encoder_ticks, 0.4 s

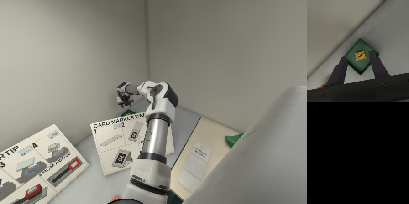R joints 53 107 -121 73 -75 46 31, 897 -264 123, 38 -11 -92, -26 -97 0, 47. Torso joints 685. Base. Head -36 39. Camera 239 -50 688, 63 -46 -63, -59 -81 0
2654,3265,667,2876,1189,2577,2403,47,685,0,0,2048,1638,2490

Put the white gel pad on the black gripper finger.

2720,3324,808,2921,1189,2704,2396,47,685,0,0,2048,1639,2490
